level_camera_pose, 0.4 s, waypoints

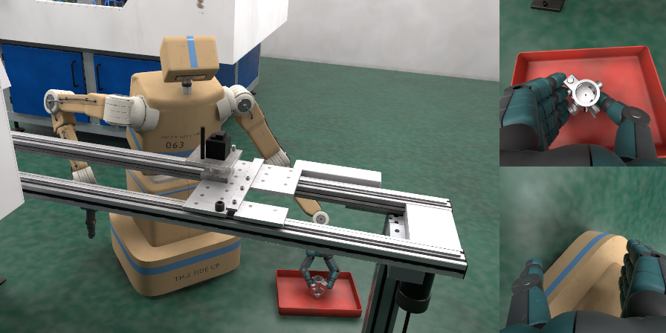R -591 1096 1690, 2 90 44, 20 -44 88, 156, tips 0 -96 181, 43 93 184, 14 93 184, -14 93 184, -43 93 184. L 358 1303 1545, -2 77 -63, -100 1 4, 50, tips 0 35 180, 43 -41 183, 14 -41 183, -14 -41 183, -43 -41 183. Camera 1367, 2 44 90, 100 -5 0
R352774672502590544520456588156t500500500i500500500m500500500r500500500l500500500 L590826636498577437400501504050t500500500i500500500m500500500r500500500l500500500

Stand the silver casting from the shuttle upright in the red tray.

L589823636498577437400500504059t500506500i500495500m500495500r500495500l500495500
